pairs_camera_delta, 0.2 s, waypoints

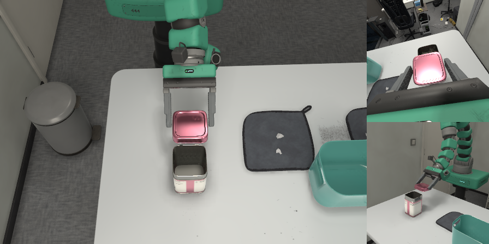R 14 -1 728, 2 100 5, -100 2 0, 81. Camera 777, -1 -51 -86

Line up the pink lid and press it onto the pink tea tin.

position x=+0 y=+0 z=+0 rotation rx=+0.0 ry=-0.1 rz=+0.0 grip=-10
